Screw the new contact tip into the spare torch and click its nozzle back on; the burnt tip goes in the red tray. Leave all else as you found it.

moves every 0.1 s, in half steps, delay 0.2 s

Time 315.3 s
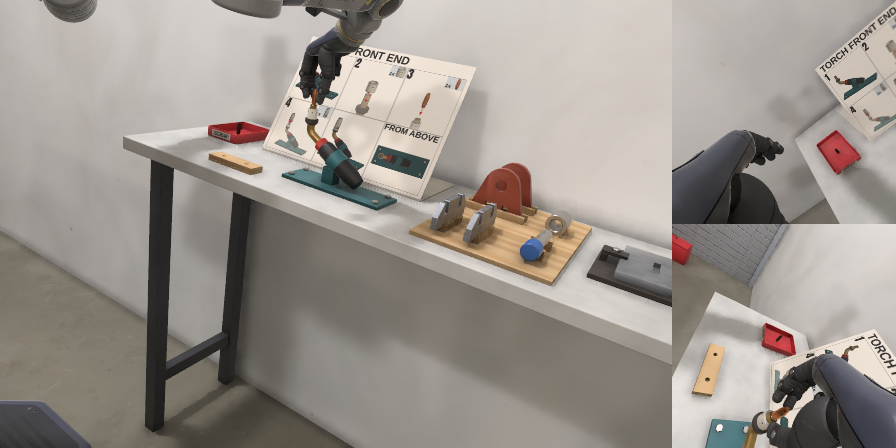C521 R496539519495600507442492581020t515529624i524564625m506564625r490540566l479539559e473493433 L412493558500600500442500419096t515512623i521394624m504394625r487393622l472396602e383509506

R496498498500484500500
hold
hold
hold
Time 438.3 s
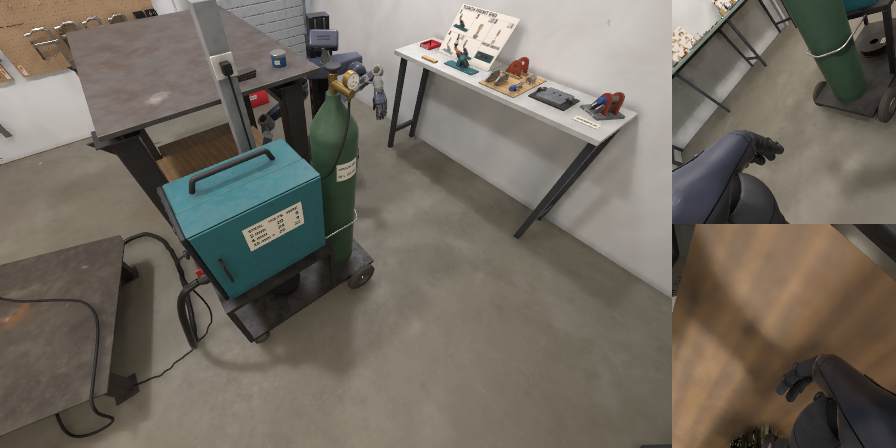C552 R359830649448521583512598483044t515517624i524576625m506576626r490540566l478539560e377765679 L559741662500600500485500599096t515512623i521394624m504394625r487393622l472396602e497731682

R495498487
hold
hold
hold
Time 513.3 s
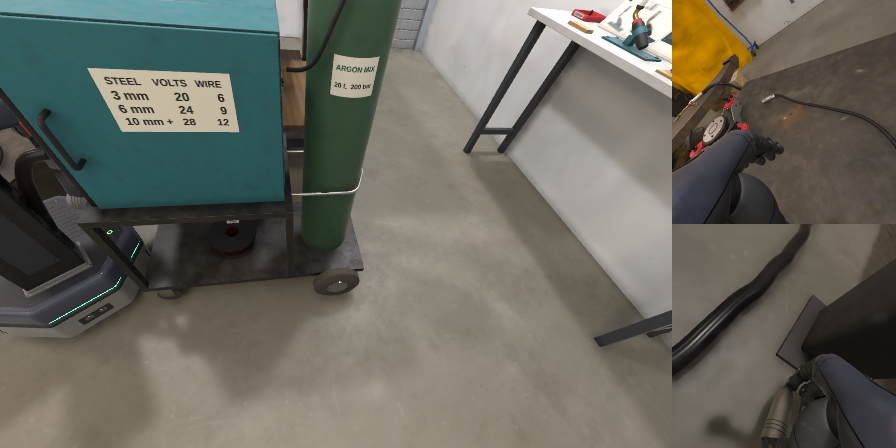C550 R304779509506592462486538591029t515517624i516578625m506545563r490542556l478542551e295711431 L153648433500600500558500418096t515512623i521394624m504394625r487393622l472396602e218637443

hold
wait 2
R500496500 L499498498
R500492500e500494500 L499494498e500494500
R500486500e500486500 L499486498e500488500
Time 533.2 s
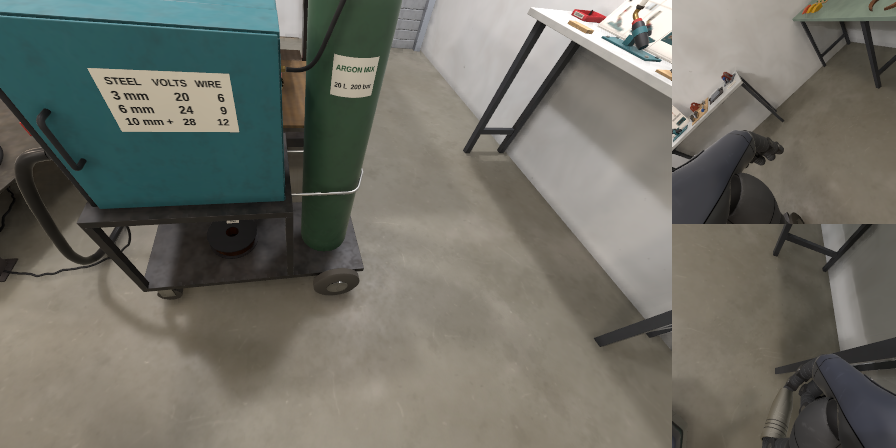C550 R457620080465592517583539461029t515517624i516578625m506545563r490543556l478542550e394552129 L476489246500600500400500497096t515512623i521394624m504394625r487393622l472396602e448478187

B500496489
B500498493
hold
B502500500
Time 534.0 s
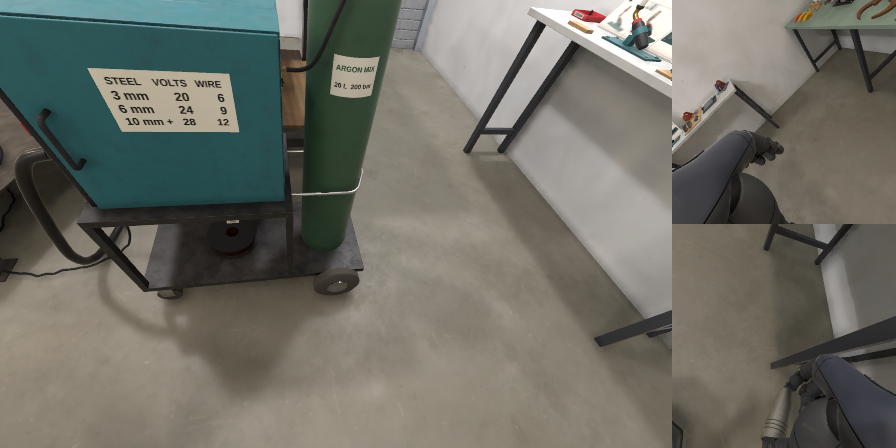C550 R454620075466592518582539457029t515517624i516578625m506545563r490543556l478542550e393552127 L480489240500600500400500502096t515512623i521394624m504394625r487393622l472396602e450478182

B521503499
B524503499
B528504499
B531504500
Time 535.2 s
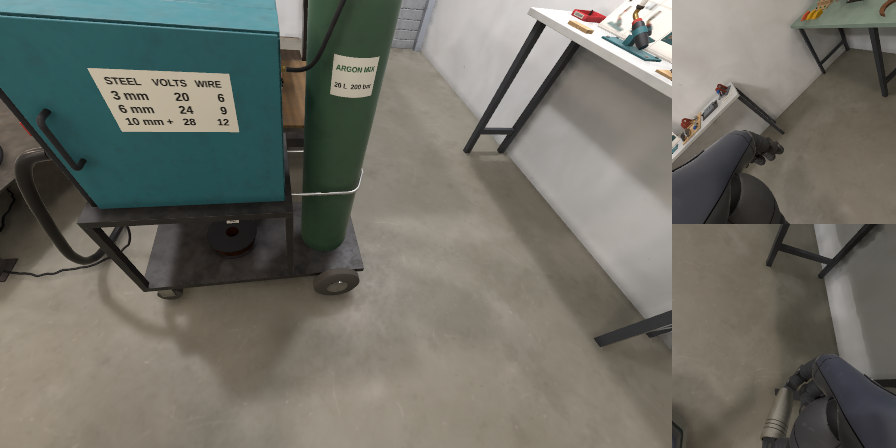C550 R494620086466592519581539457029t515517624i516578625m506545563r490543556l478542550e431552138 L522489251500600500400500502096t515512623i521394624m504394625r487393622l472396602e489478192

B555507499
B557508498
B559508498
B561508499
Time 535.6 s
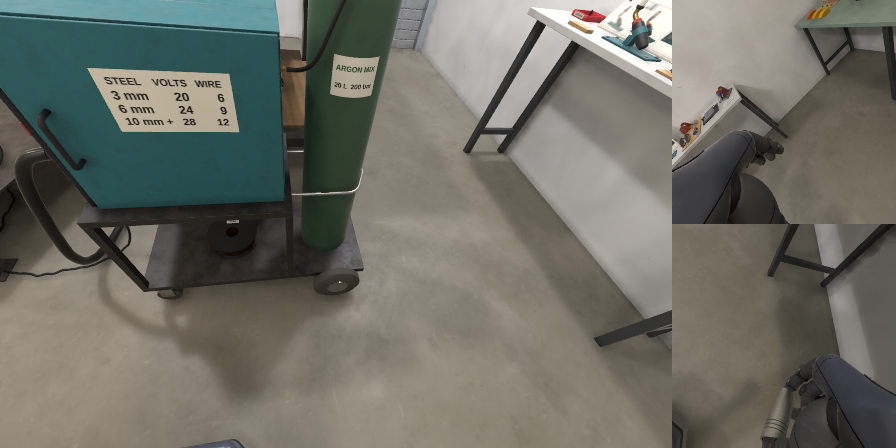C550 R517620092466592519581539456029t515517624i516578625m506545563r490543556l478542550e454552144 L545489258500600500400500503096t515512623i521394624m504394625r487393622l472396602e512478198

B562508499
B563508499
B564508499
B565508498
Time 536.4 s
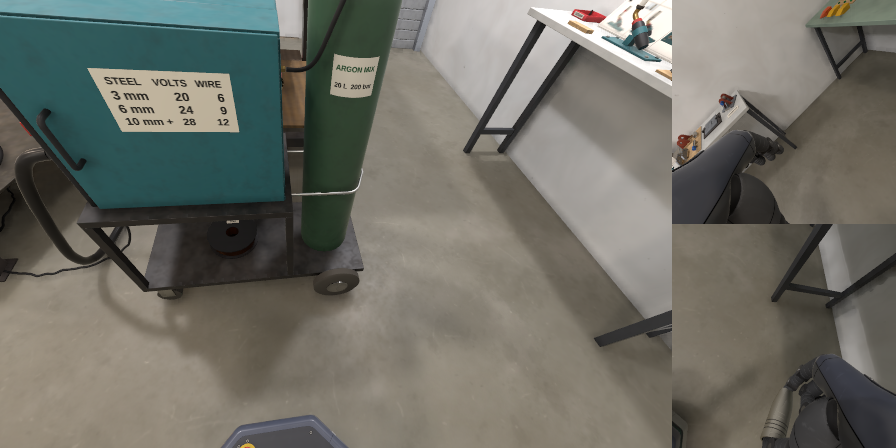C550 R570620107466592519581539456029t515517624i516578625m506545563r490543556l478542550e507552159 L600489272500600500400500504096t515512623i521394624m504394625r487393622l472396602e565478213

B564508498
B563508499
B562508499
B561508499
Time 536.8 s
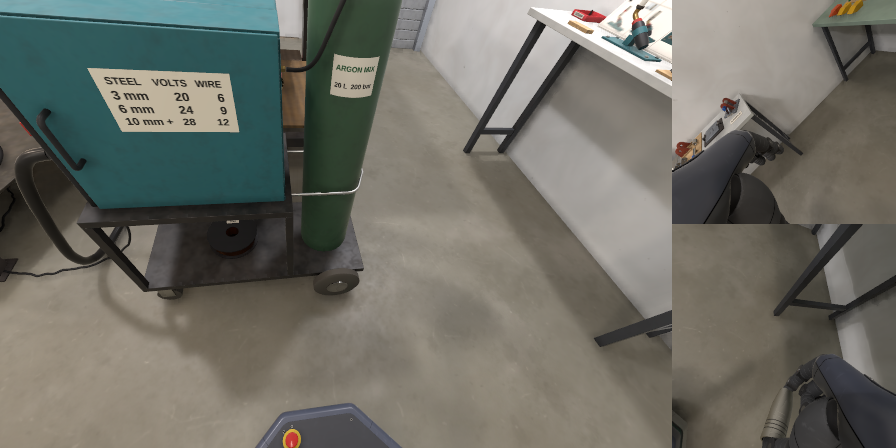C550 R594620113466592519580539455029t515517624i516578625m506545563r490543556l478542550e535552166 L624489278500600500400500504096t515512623i521394624m504394625r487393622l472396602e593478220

B560508499
B558508499
B556507498
B554507498
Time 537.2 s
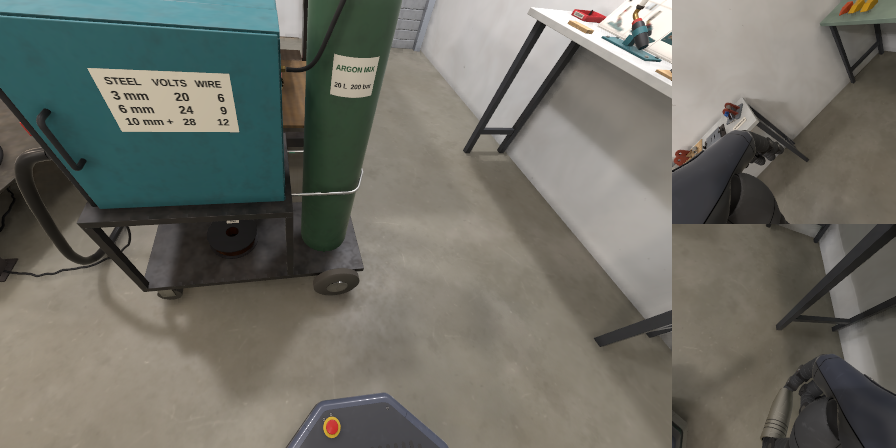C550 R623620121466592519580539455029t515517624i516578625m506545563r490543556l478542550e561552173 L654489285500600500400500504096t515512623i521394624m504394625r487393622l472396602e620478227

B552507499
B550507499
B547506499
B544505499
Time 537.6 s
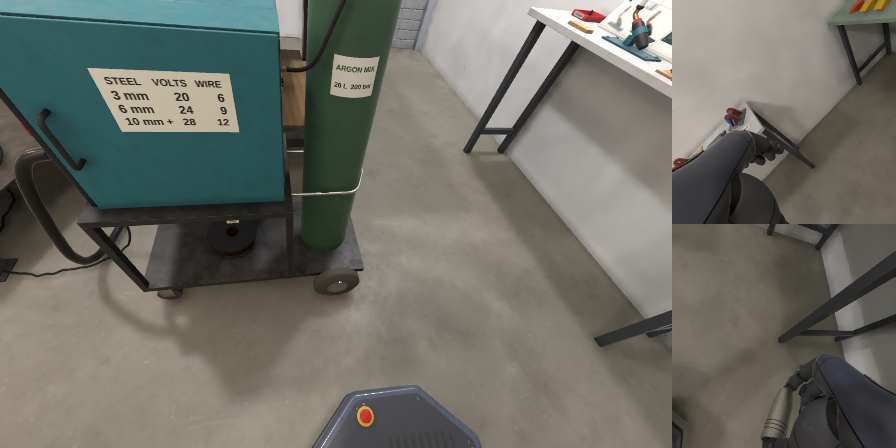C550 R646620126466592519580539455029t515517624i516578625m506545563r490543556l478542550e584552180 L677489291500600500400500505096t515512623i521394624m504394625r487393622l472396602e643478233

B542505499
B539505499
B535505500
B532504500
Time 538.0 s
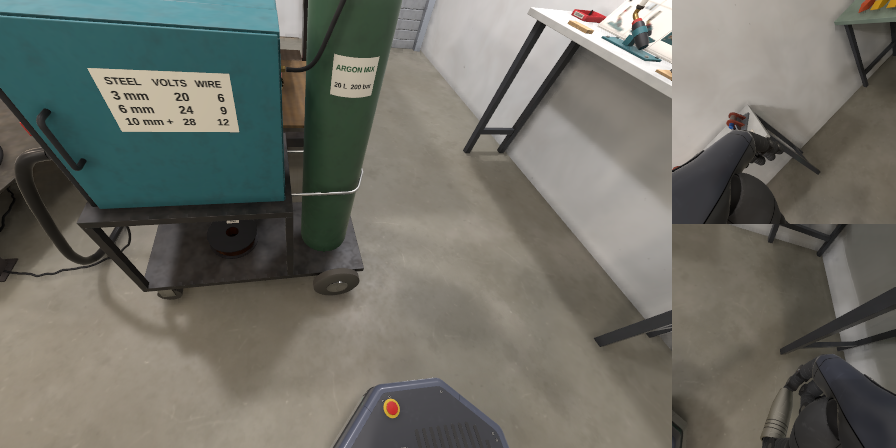C550 R662620130466592519580539454029t515517624i516578625m506545563r490543556l478542550e603552184 L694489295500600500400500505096t515512623i521394624m504394625r487393622l472396602e663478237

B529504499
B525504499
B521503500
B518502500
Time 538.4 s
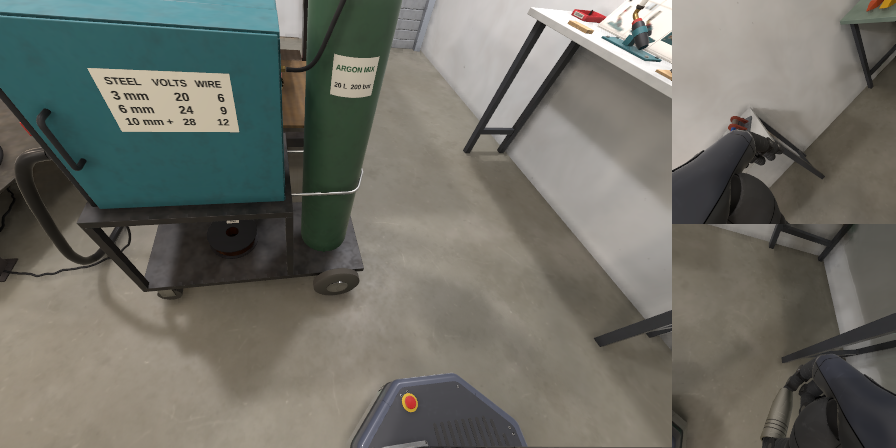C550 R676620134466592519580539454029t515517624i516578625m506545563r490543556l478542550e617552188 L709489298500600500400500505096t515512623i521394624m504394625r487393622l472396602e677478241

B515502499
B511501499
B507501500
hold
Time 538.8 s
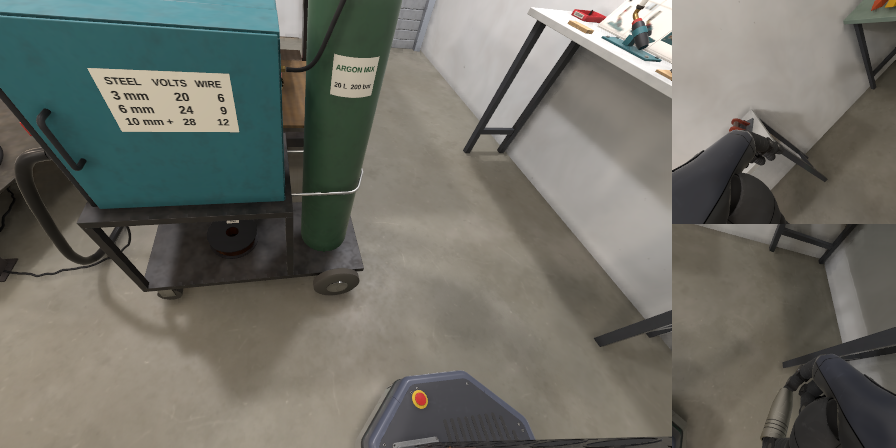C550 R685620136466592520580539454029t515517624i516578625m506545563r490543556l478542550e625552190 L717489300500600500400500505096t515512623i521394624m504394625r487393622l472396602e685478243

B503504500
B507511500
B513520500
B519529500
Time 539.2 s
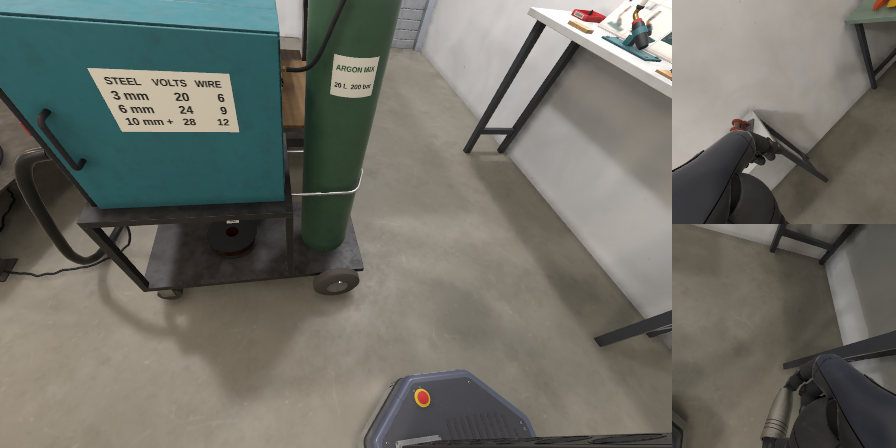C550 R686620137466592520580539454029t515517624i516578625m506545563r490543556l478542550e627552191 L718488301500600500400500505096t515512623i521394624m504394625r487393622l472396602e687478244

B524537501
B528543501
B532548500
B535552500
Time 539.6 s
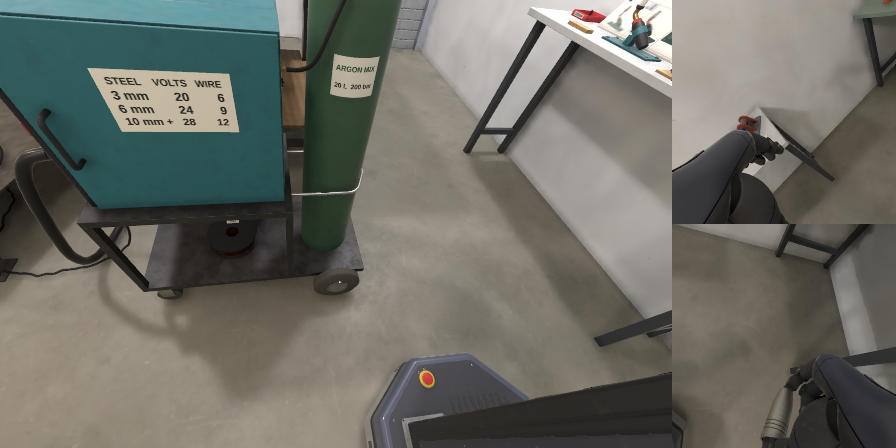C550 R694620152466592520580539454029t515517624i516578625m506545563r490543556l478542550e633552204 L726489317500600500400500505096t515512623i521394624m504394625r487393622l472396602e694478257

B536555501
B536555501
B535554500
B534552500
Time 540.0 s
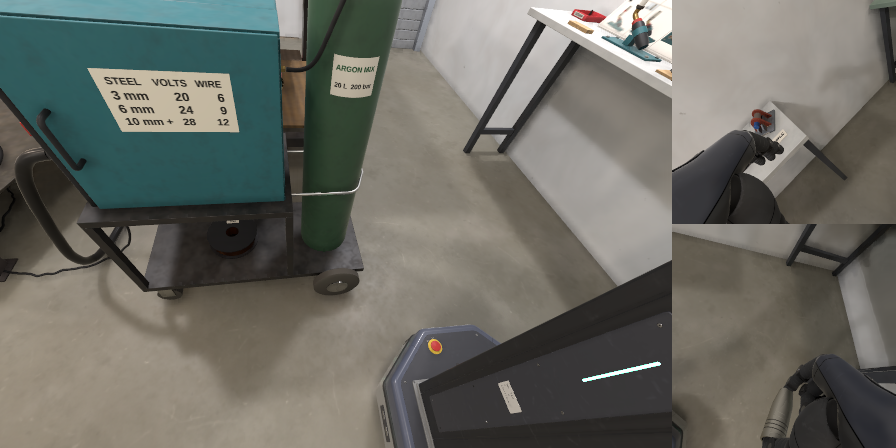C550 R707620177466592520580539454029t515517624i516578625m506545563r490543556l478542550e646552228 L739489342500600500400500505096t515512623i521394624m504394625r487393622l472396602e705478281

B532548500
B528543501
B524536501
B519528500
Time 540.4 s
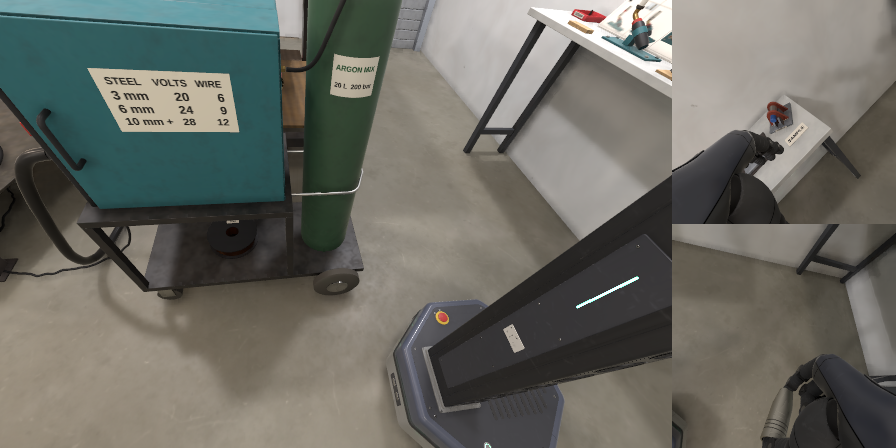C550 R718620202466592519580539454029t515517624i516578625m506545563r490543556l478542550e658552253 L751489366500600500400500505096t515512623i521394624m504394625r487393622l472396602e717478306

B513520500
B507511500
hold
hold
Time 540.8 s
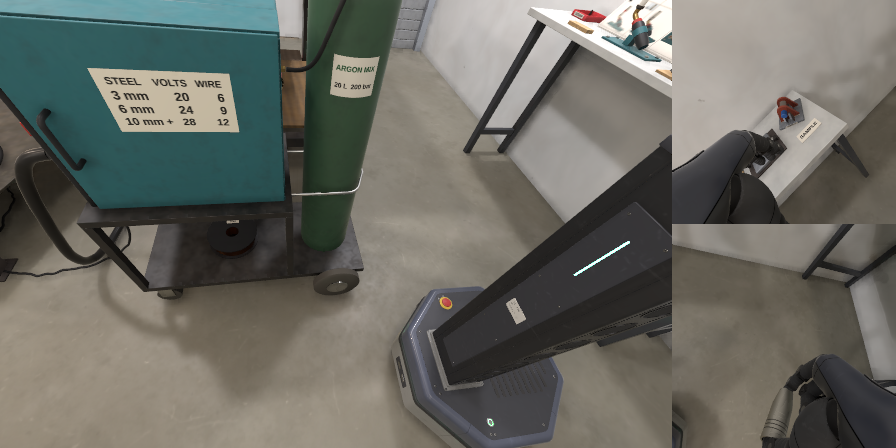C550 R725620214466592519580539454029t515517624i516578625m506545563r490543556l478542550e665552267 L757489379500600499400500505096t515512623i521394624m504394625r487393622l472396602e724478320

hold
hold
hold
hold
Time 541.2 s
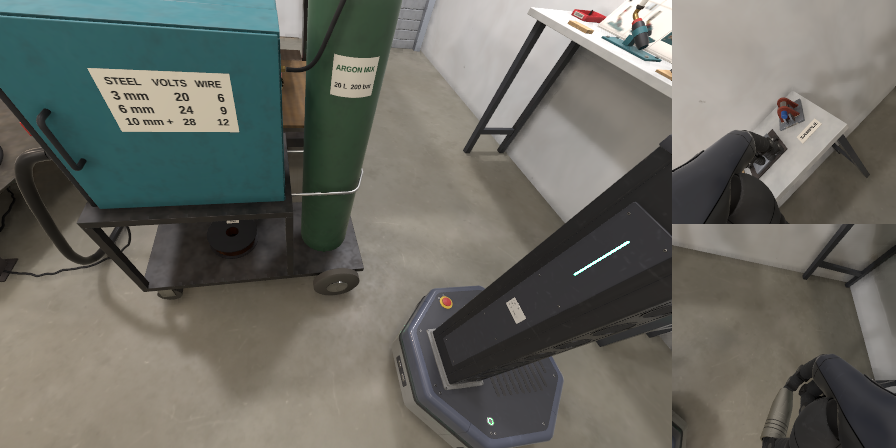C550 R724620213466592520580539455029t515517624i516578625m506545563r490543556l478542550e666552268 L756488377500600500400500505096t515512623i521394624m504394625r487393622l472396602e725478321

hold
hold
hold
hold
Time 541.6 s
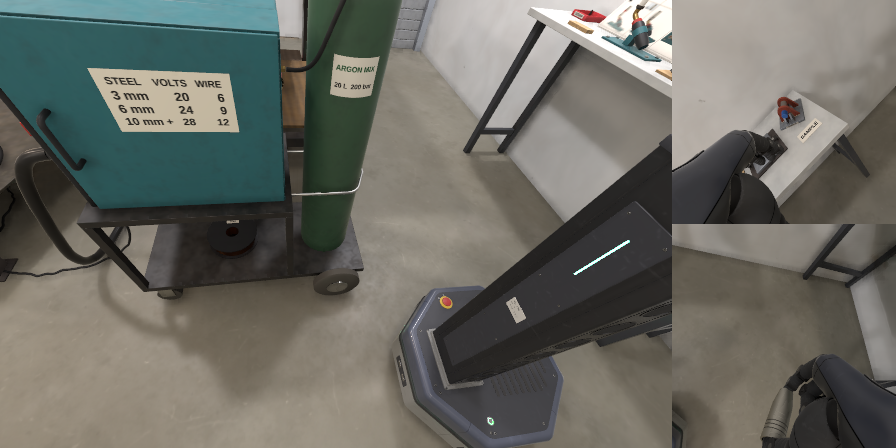C550 R725620214466592519580539455029t515517624i516578625m506545563r490543556l478542550e666552268 L757489378500600500400500505096t515512623i521394624m504394625r487393622l472396602e725478321

B500500503
B500502512
B501505525
B502507538
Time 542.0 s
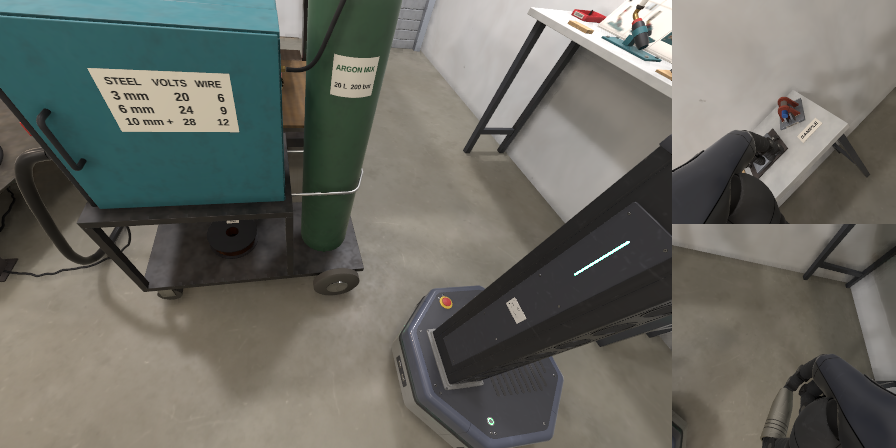C550 R725620214466592519580539455029t515517624i516578625m506545563r490543556l478542550e666552268 L756489379500600500400500504096t515512623i521394624m504394625r487393622l472396602e725478321

B502509550
B501511560
B501512567
B502513572
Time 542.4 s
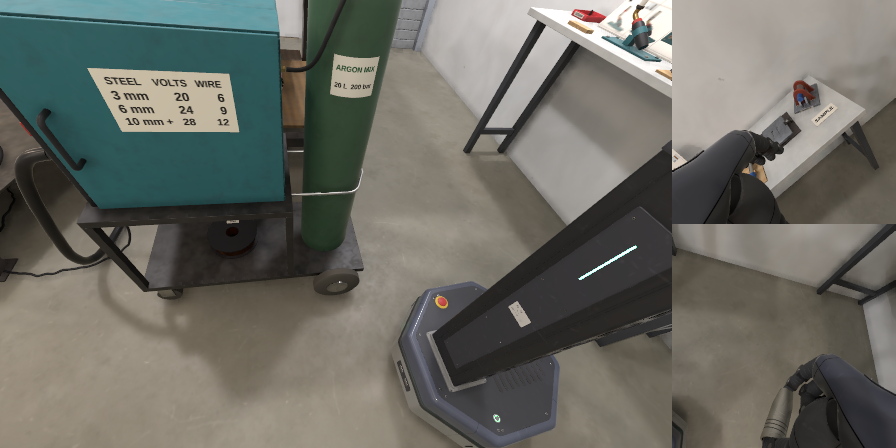C550 R738620228464592515585539466029t515517624i516578625m506545563r490543556l478542550e671552272 L747489395500600500400500491096t515512623i521394624m504394625r487393622l472396602e724478332

B502513574
B502513572
B502512568
B502511562
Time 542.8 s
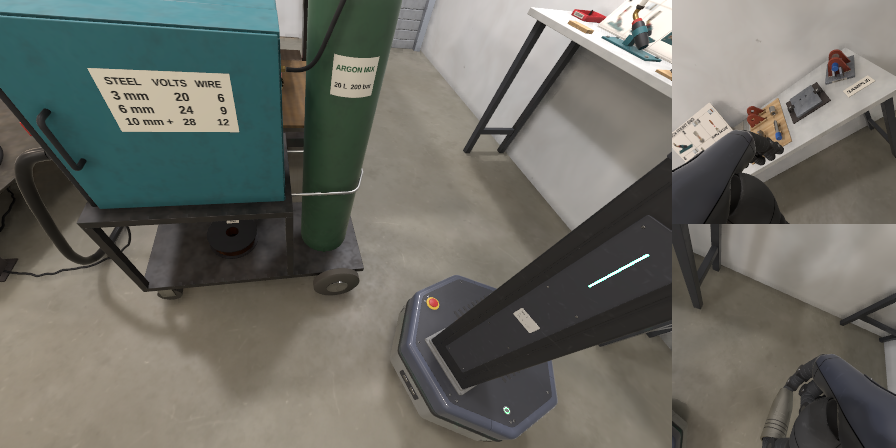C550 R755620254461592506591539485029t515517624i516578625m506545563r490543556l478542550e680552282 L727489419500600500405500470096t515512623i521394624m504394625r487393622l472396602e718478352

B501509553
B501507541
B501505528
B501503514
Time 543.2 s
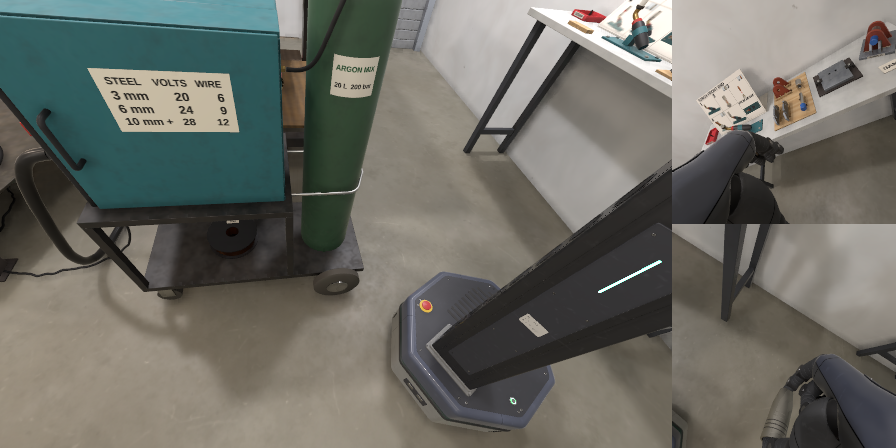C550 R764620277461592499592539502029t515517624i516578625m506545563r490543556l478542550e685552293 L707489435500600500412500453096t515512623i521394624m504394625r487393622l472396602e710478368

B501502504
B503505500
B506510499
B510515499
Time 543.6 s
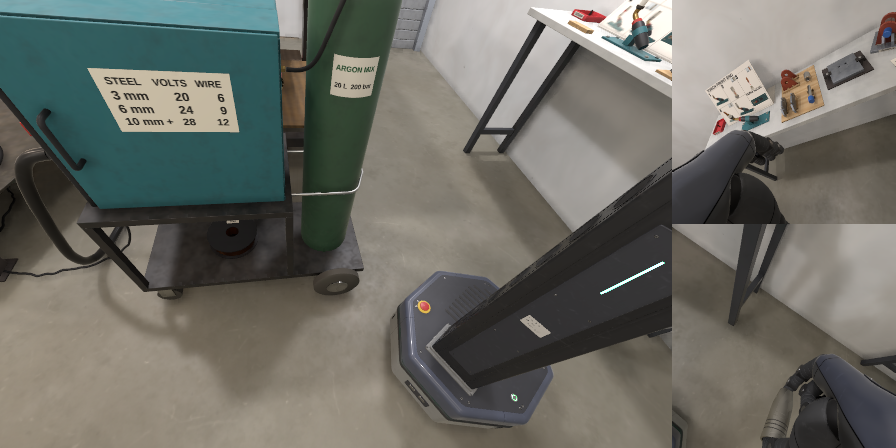C550 R765620283461592498592539505029t515517624i516578625m506545563r490543556l478542550e686552296 L703489438500600500413500450096t515512623i521394624m504394625r487393622l472396602e707478373

B514520500
B517525500
B519529500
B522533500
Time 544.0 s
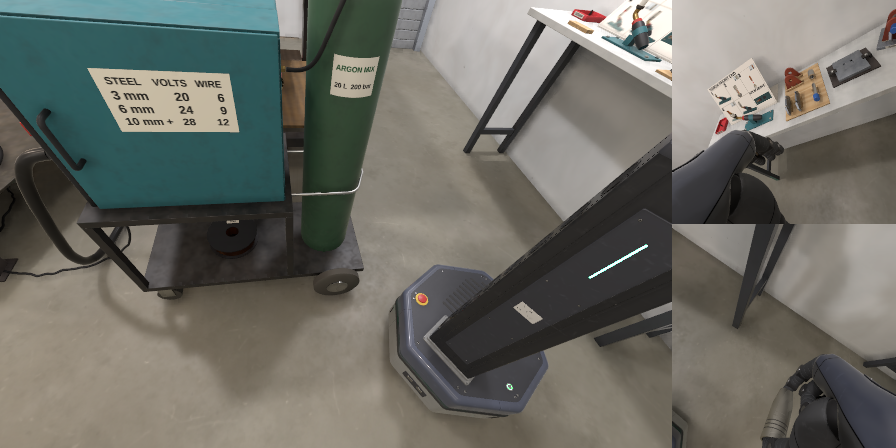C550 R764620292461592498592539505029t515517624i516578625m506545563r490543556l478542550e685552303 L702489447500600500413500450096t515512623i521394624m504394625r487393622l472396602e707478380

B525538500
B528542500
B530545500
B532548500
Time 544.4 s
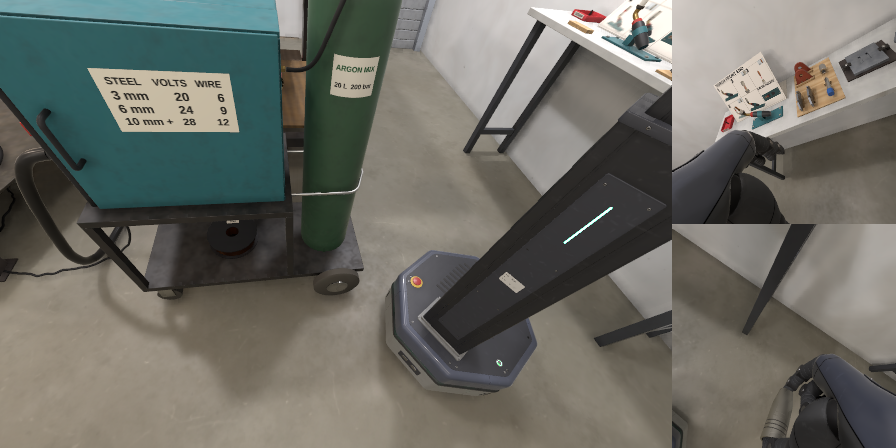C550 R762620307461592498592539505029t515517624i516578625m506545563r490543556l478542550e684552321 L700489462500600500413500450096t515512623i521394624m504394625r487393622l472396602e705478397

B534551500
B536553500
B537556500
B538558500
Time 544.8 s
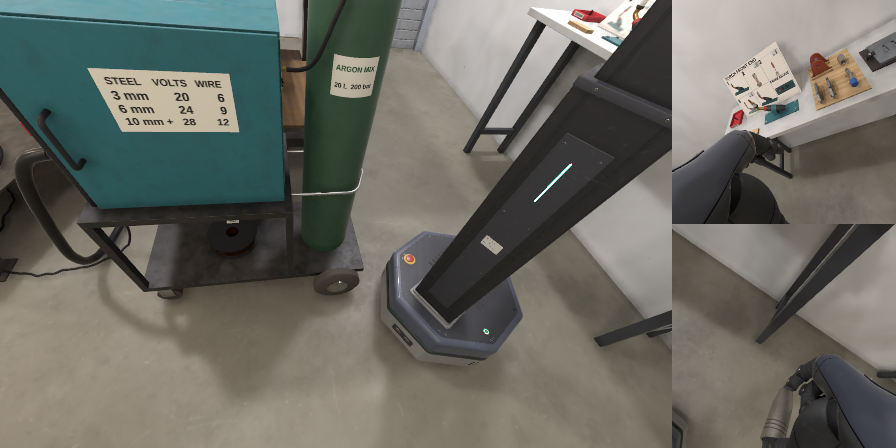C550 R759620336461592498592539505029t515517624i516578625m506545563r490543556l478542550e681552346 L697489491500600500413500450096t515512623i521394624m504394625r487393622l472396602e702478423

B539559500
B540559500
B540560500
B540561500
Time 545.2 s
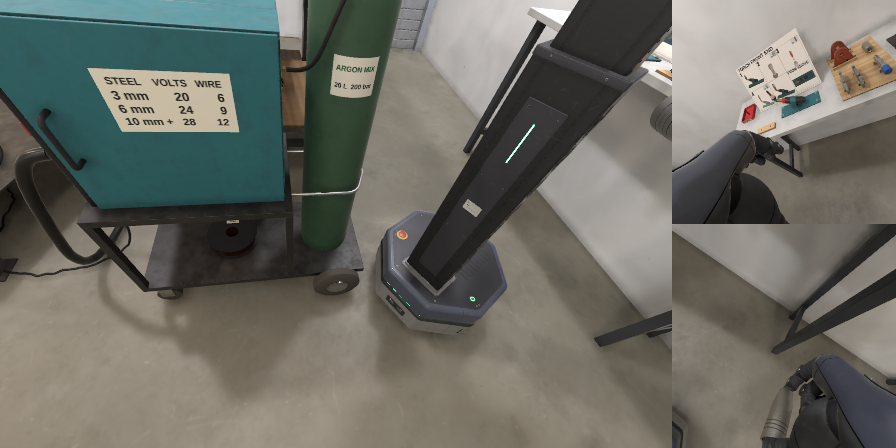C550 R756620367461592498592539505029t515517624i516578625m506545563r490543556l478542550e678552376 L694489522500600500413500450096t515512623i521394624m504394625r487393622l472396602e699478453

B540560500
B540559500
B539558500
B538557499
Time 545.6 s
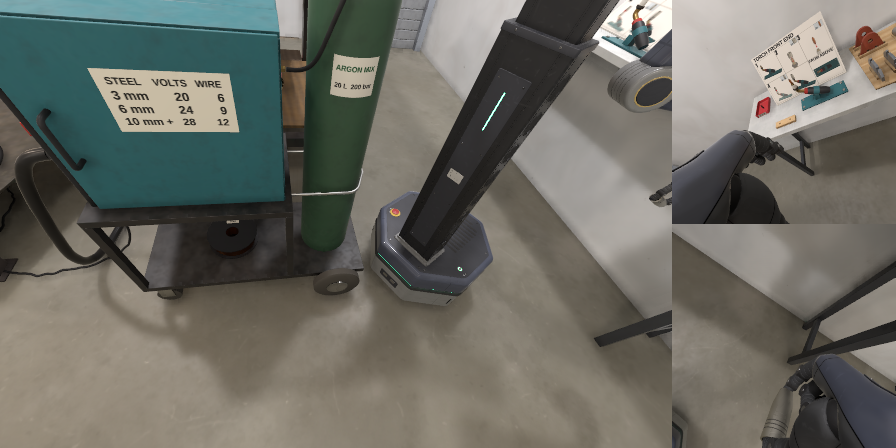C550 R753620398461592498592539505029t515517624i516578625m506545563r490543556l478542550e674552408 L690489554500600500413500450096t515512623i521394624m504394625r487393622l472396602e695478484

B536555499
B535553500
B533550500
B531547500
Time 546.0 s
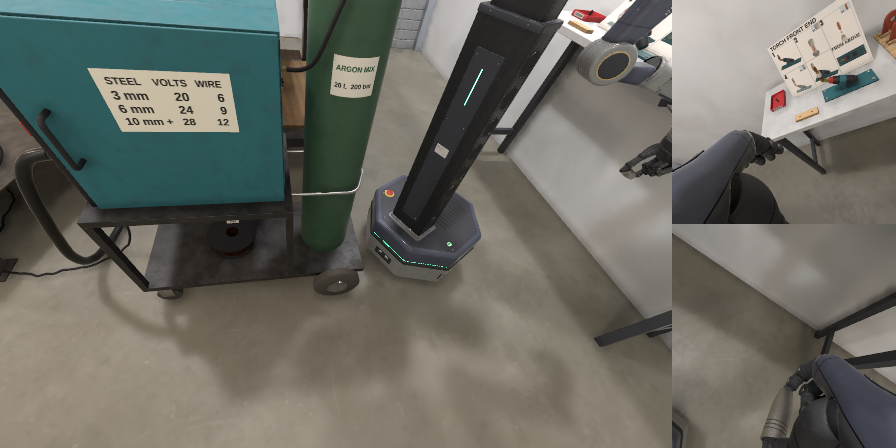C550 R749620428461592498592539505029t515517624i516578625m506545563r490543556l478542550e671552438 L687489584500600500413500450096t515512623i521394624m504394625r487393622l472396602e692478514

B529543500
B527540500
B524536500
B521532500
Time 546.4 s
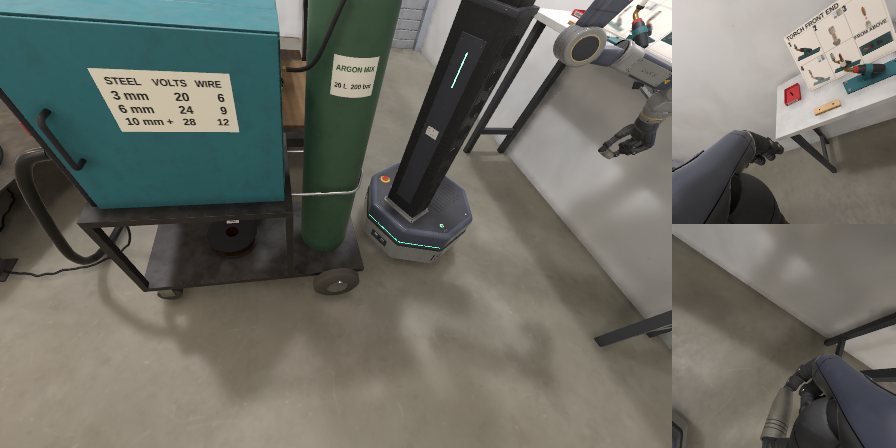C550 R747620452461592498592539505029t515517624i516578625m506545563r490543556l478542550e668552463 L685489608500600500413500450096t515512623i521394624m504394625r487393622l472396602e689478539

B518527500
B515522500
B512518500
B508513500
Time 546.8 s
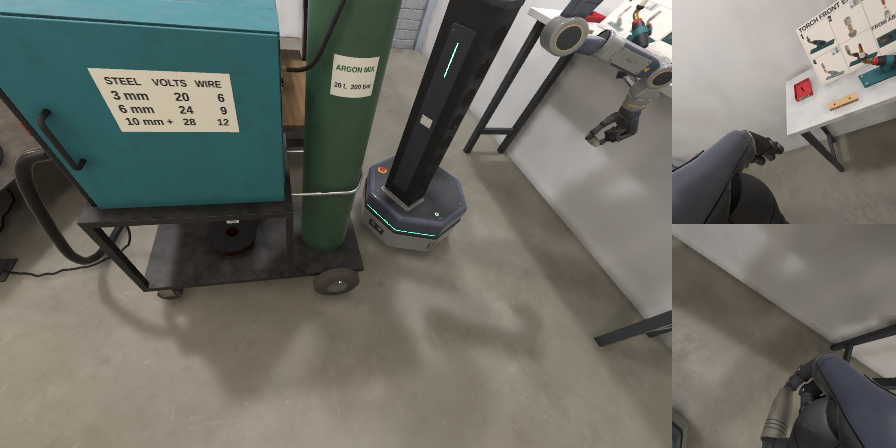C550 R745620468461592498592539505029t515517624i516578625m506545563r490543556l478542550e666552480 L683489624500600500413500450096t515512623i521394624m504394625r487393622l472396602e688478557

B505508500
hold
B503504498
B506509493
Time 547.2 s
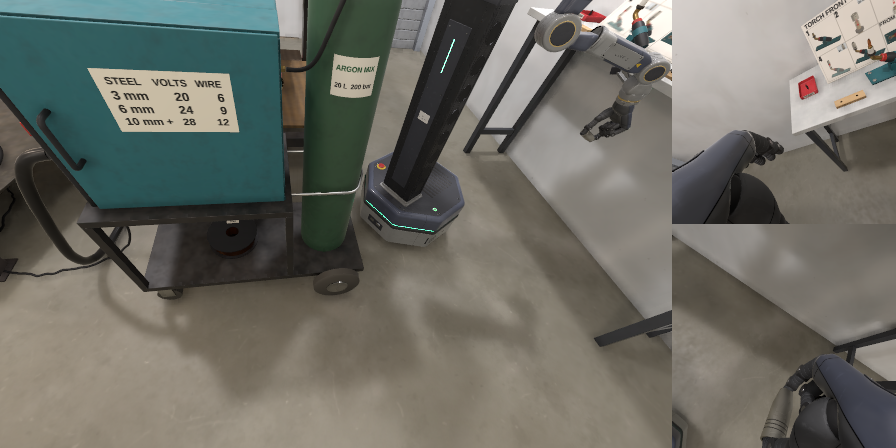C550 R744620474461592498592539505029t515517624i516578625m506545563r490543556l478542550e666552487 L682489630500600500413500450096t515512623i521394624m504394625r487393622l472396602e687478564

B511516488
B515522484
B520528480
B524534476
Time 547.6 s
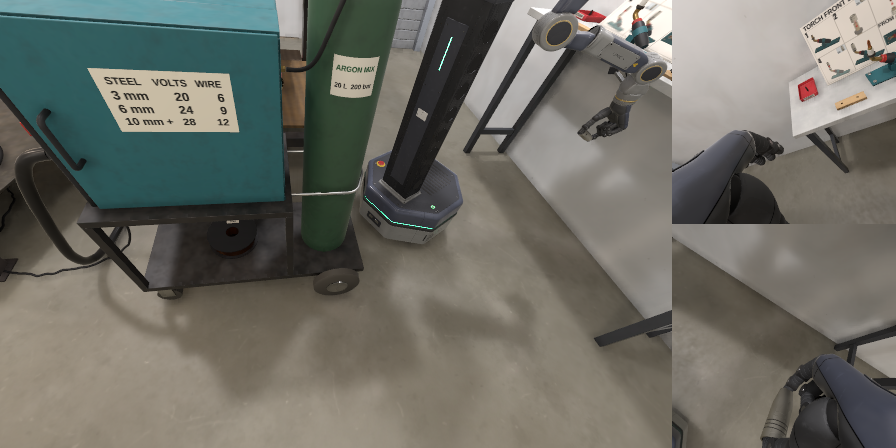C550 R743620476461592500592539503029t515517624i516578625m506545563r490543556l478542550e665552491 L685488633500600500412500452096t515512623i521394624m504394625r487393622l472396602e687478567

B527539472
B530543469
B533547466
B536551464
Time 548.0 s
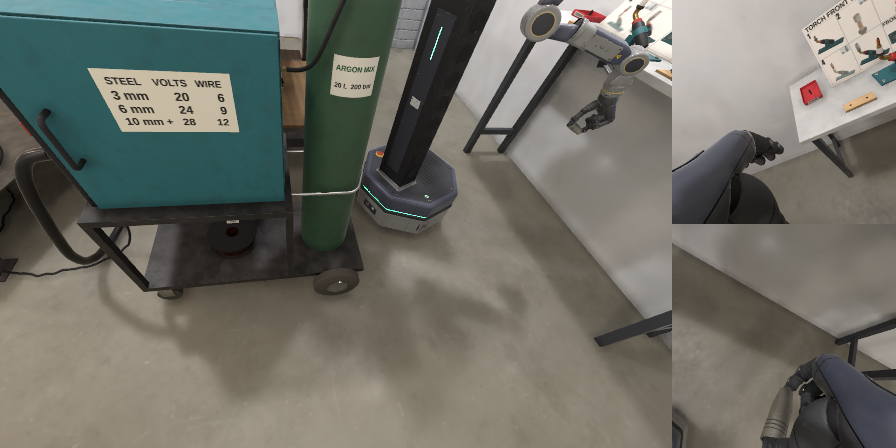C550 R738620486461592502592539497029t515517624i516578625m506545563r490543556l478542550e661552506 L691489646500600500409500458096t515512623i521394624m504394625r487393622l472396602e689478581

B539553461
B540555460
B541557459
B541557459
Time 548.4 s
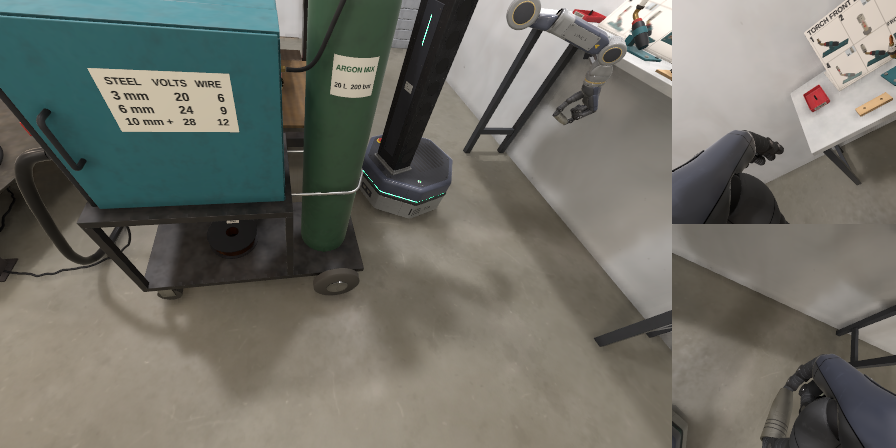C550 R732620503462592507591539485029t515517624i516578625m506545563r490543556l478542550e658552530 L705489668500600500405500470096t515512623i521394624m504394625r487393622l472396602e694478601

B541557458
B540556459
B539554461
B538552463
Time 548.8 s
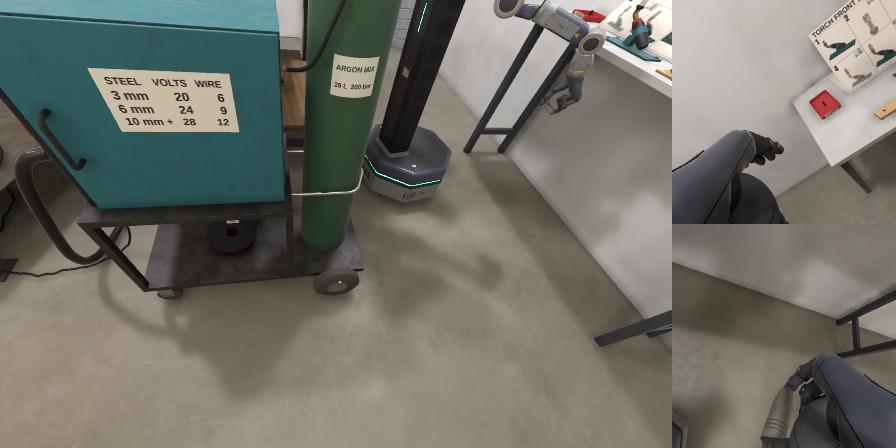C550 R727620521463592511588539474029t515517624i516578625m506545563r490543556l478542550e658552557 L722489689500600500402500483096t515512623i521394624m504394625r487393622l472396602e703478623

B535549464
B532545467
B529541470
B526537474
